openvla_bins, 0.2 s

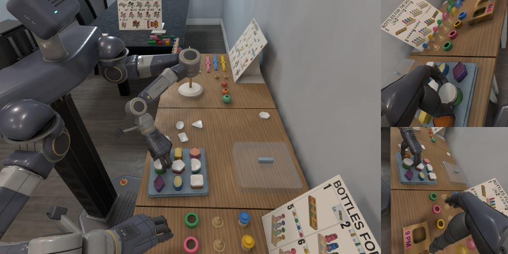R -117 273 510, 2 73 68, 68 -51 53, 96, tips 15 -12 123, 21 106 124, 4 106 125, -13 107 122, -28 104 102. L -121 141 868, 3 74 67, -72 -45 53, 46, tips 15 -16 124, 23 -77 125, 6 -77 125, -10 -43 56, -22 -42 51. Camera 759, -2 -73 -68

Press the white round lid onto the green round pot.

128 128 128 128 128 128 255 128 128 128 128 128 128 128 128 128 128 128 128 128 128 128 127 128 129 128 126 126 83 128 128 128 128 128 128 128 128 128 128 128 128 128 128 128
